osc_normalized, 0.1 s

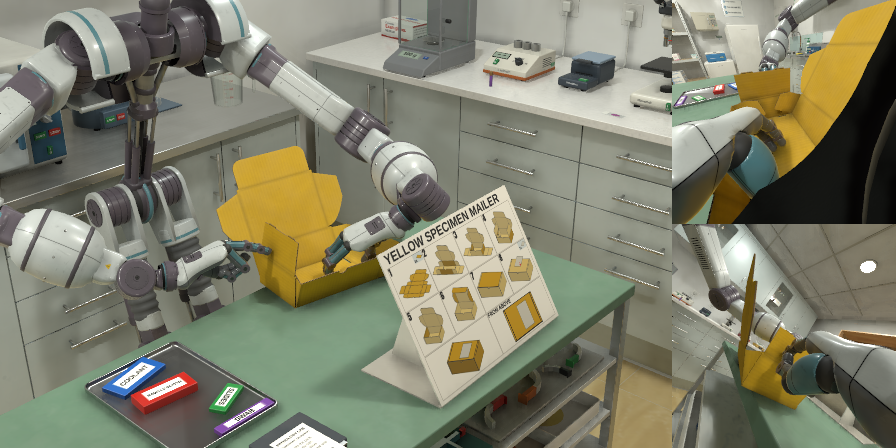R 554 -173 927, 34 66 -67, 30 60 74, 0, tips 45 96 117, 40 135 150, 7 50 80. L 640 65 906, -47 5 -88, 24 97 -7, 82, tips 24 -7 154, 30 -110 155, 7 -110 154. Base. Camera 1962 -1328 1905, -63 65 -42, 72 69 -2

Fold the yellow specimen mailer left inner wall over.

[0.014, 0.006, 0.026, -0.036, 0.020, 0.023, 1.00, 0.000, 0.000, 0.000, 0.000, 0.000, 0.000, 0.000, 0.000, 0.000, 0.000, 0.000, 0.000, 0.000, 0.000, 0.000, -0.40, 0.000, 0.000, 0.000, 0.000, 0.000, 0.000, 0.000, 0.000, 0.000, 0.000, 0.000, 0.000]
